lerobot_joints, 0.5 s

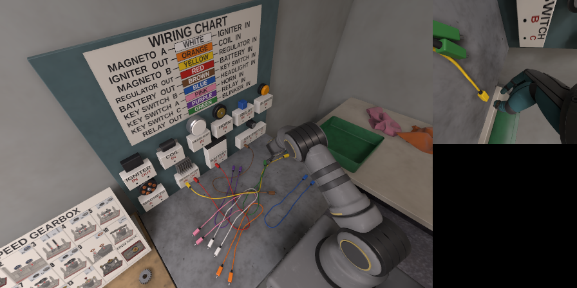R joints 12 58 -18 89 89 -26 -98, 489 -345 49, -34 -57 -75, 86 -51 0, 10, tips 13 24 104, 13 55 105, 6 37 62. Torso joints 595. Base. Camera 124 338 800, 60 -41 -69, -63 -77 -8
{"j1.pos": 12.1, "j2.pos": 58.0, "j3.pos": -17.7, "j4.pos": 89.1, "j5.pos": 88.7, "j6.pos": -26.4, "j7.pos": -97.7, "grip.pos": 12, "thumb_x.pos": 13.2, "thumb_y.pos": 23.6, "thumb_z.pos": 104.2, "index_x.pos": 13.1, "index_y.pos": 55.1, "index_z.pos": 105.1, "middle_x.pos": 5.7, "middle_y.pos": 36.8, "middle_z.pos": 61.8, "t1.pos": 595.0, "forward.pos": 0.0, "left.pos": 0.0, "turn_left.pos": 0.0}

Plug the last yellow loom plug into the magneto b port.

{"j1.pos": 11.6, "j2.pos": 61.8, "j3.pos": -18.1, "j4.pos": 87.7, "j5.pos": 85.8, "j6.pos": -26.4, "j7.pos": -92.7, "grip.pos": 12, "thumb_x.pos": 13.1, "thumb_y.pos": 24.0, "thumb_z.pos": 104.6, "index_x.pos": 13.1, "index_y.pos": 54.6, "index_z.pos": 105.4, "middle_x.pos": 5.7, "middle_y.pos": 36.8, "middle_z.pos": 62.9, "t1.pos": 595.0, "forward.pos": 0.0, "left.pos": 0.0, "turn_left.pos": 0.0}
